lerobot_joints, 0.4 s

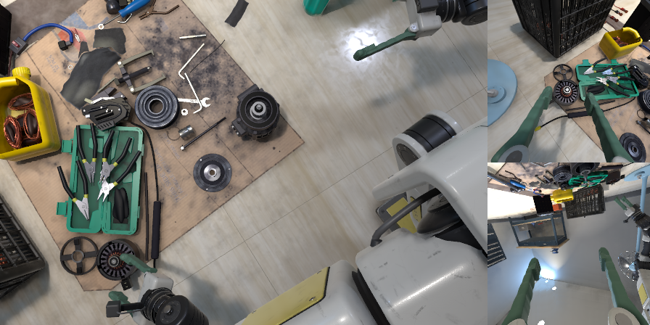R joints 38 9 -23 91 -44 12 -6, 508 69 369, 38 92 0, -92 38 -1, 124. L joints 41 77 -88 83 41 -31 -61, 324 766 212, 51 45 -74, 67 -75 1, 70. Torso joints 7. Camera 321 441 1191, 8 -4 -100, -53 -85 -1
{"right_j1.pos": 37.6, "right_j2.pos": 8.6, "right_j3.pos": -23.0, "right_j4.pos": 90.6, "right_j5.pos": -44.3, "right_j6.pos": 11.5, "right_j7.pos": -5.9, "right_grip.pos": 100, "left_j1.pos": 41.3, "left_j2.pos": 76.9, "left_j3.pos": -87.6, "left_j4.pos": 83.1, "left_j5.pos": 40.7, "left_j6.pos": -30.8, "left_j7.pos": -61.4, "left_grip.pos": 57, "t1.pos": 6.8}

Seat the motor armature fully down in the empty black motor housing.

{"done": true}
